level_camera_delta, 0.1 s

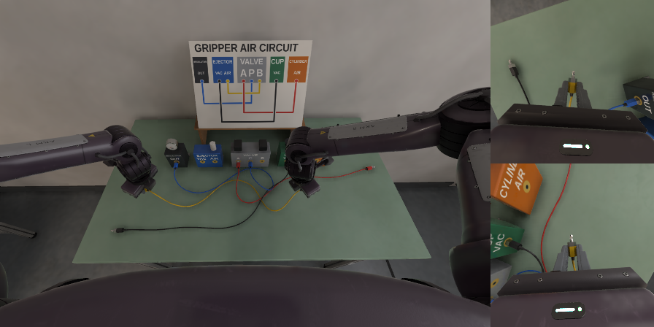R 219 636 326, 30 94 16, 47 0 -88, 15. L -369 631 320, -32 94 13, 38 0 92, 15. Base. Head 0 56. Camera 708, 0 83 56, 100 0 0

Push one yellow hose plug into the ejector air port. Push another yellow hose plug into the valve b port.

R467494507500477500485 L551498509500525500485 B500500500
